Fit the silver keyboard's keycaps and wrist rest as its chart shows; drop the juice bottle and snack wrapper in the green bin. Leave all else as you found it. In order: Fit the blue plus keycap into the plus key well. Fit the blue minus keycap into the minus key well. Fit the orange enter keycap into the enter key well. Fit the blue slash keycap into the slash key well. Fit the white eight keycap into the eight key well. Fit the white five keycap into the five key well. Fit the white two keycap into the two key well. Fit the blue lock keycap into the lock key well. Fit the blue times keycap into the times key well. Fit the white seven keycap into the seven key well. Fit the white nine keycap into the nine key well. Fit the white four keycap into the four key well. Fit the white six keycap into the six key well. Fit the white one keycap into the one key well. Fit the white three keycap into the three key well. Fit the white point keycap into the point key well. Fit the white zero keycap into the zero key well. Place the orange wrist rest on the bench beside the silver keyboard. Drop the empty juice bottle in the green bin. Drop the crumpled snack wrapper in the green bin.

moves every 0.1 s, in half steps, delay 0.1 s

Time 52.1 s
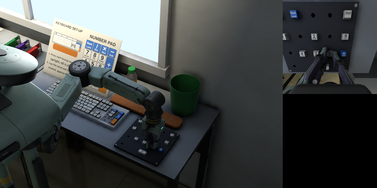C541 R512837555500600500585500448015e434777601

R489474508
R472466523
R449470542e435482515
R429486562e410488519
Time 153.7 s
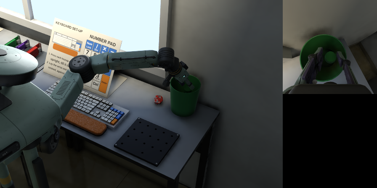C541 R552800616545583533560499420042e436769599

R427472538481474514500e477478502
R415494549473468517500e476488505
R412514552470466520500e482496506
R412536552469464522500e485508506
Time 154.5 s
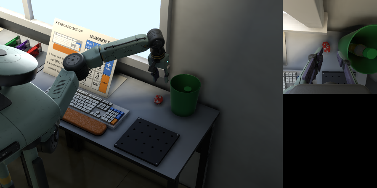C541 R522809632512599512589494455042e429768601

R500574503497494502500e499534506
R500550500e496528505
R500526500
hold
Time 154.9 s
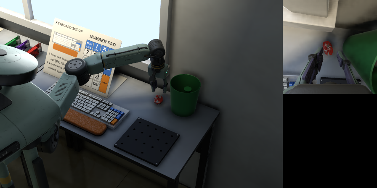C541 R522823633510599509591495459042e430776602

hold
hold
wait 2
R498512501501500502531
R498524504
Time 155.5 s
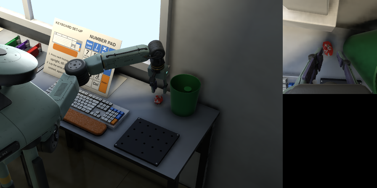C541 R522824633510599510591495459042e430776602

R496538505
R496546505
R498552501
R500550500e494522502
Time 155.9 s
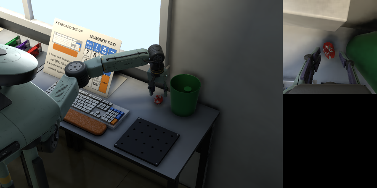C541 R521831634509599510591496459060e429780603

R499540498e494514502
R500526500
R500514500
hold
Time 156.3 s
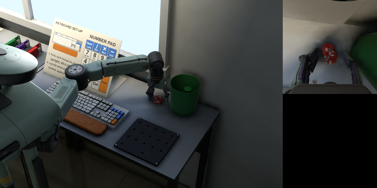C541 R521839634509599510591496459073e428784603

hold
hold
hold
R500500500500500500460
R500500500500500500460
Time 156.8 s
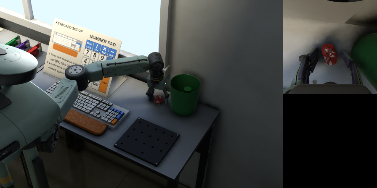C541 R521841634509599510591496459073e428785603

R500500500500500500460
R500500500500500500463
hold
hold
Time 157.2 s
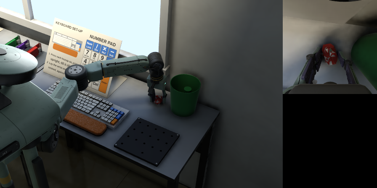C541 R521840634509599510591496459046e428785603

hold
hold
R500500500
R500488500
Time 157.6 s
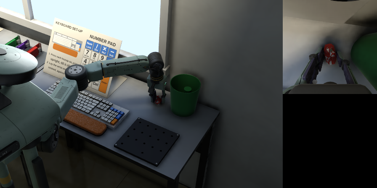C541 R521840634509599510591496459037e428785603

R500470500
R500440500
R500414500e501458494
R499400498503500493500e493446497
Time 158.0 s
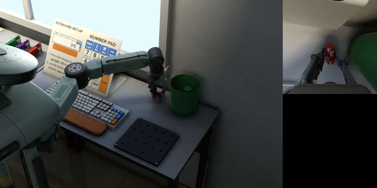C541 R521831634510599510591495459033e428782603

R502396499506500488500
R509392496510500483500
R521392492512502479500
R547402486514502478500e503458490
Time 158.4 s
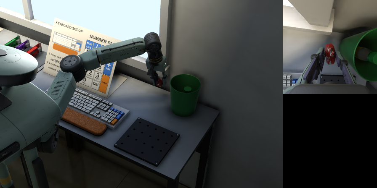C541 R522809633519597516590489458033e426771602

R570418481514500478500e527464486
R590456471510500483500e555478480
R599488466508500487500
R580522471
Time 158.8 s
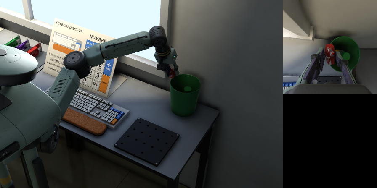C541 R535795629531592522588481456033e431764599

R555544480
R526548491
R508536497
R500520500
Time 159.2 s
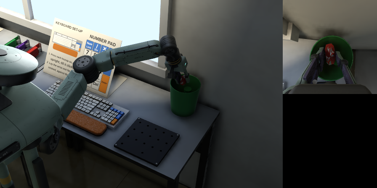C541 R548802624534591524587479456033e440768597

hold
hold
hold
R500500500502500499515
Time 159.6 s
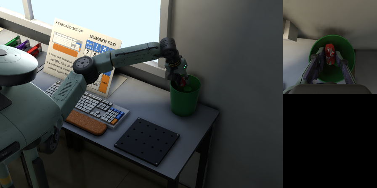C541 R548804624534591524587479456033e440770597

hold
hold
hold
hold
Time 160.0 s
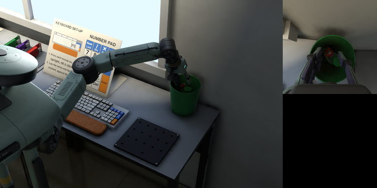C541 R548804625534590525587479456047e440770597

hold
hold
hold
R498490497500500500540
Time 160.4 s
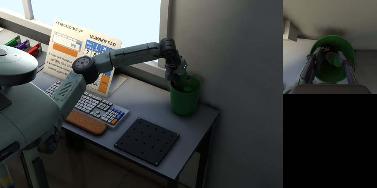C541 R548804624534591525587479456048e440770597

R495476494500500500540
R489454491500500500540e495470496
R483436487500500500540e491460494
R478418484500500500540e490458493
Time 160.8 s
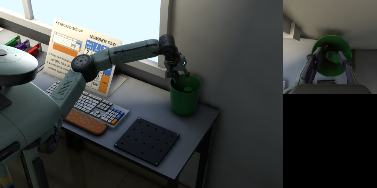C541 R546797623534591525587479456048e439767597

R475410483498500501540e492456489
R477414485498500501540e493456487
R481430487500500500540e495464489
R486450491500500500540
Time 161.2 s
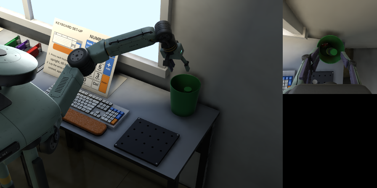C541 R541779619534591525587479456069e437757595

R489470495500500500540
R494486499500500500538
hold
hold
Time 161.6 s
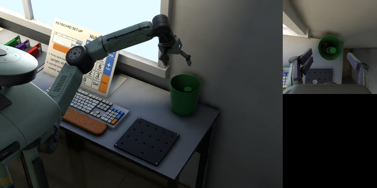C541 R539773619535591525587479456104e436754594

hold
hold
hold
hold
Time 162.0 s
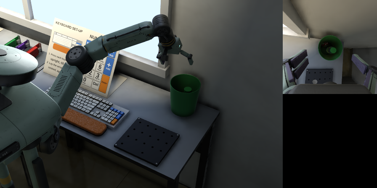C541 R539773619534591525587479456120e436754594

hold
hold
hold
hold
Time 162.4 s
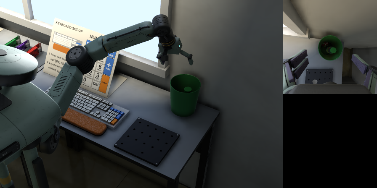C541 R539773619534591525587479456120e436754594

hold
hold
hold
hold
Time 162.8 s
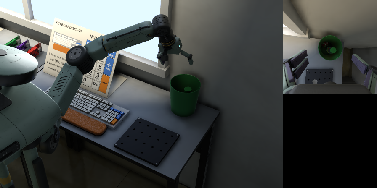C541 R539773619534591525587479456120e436754594

done
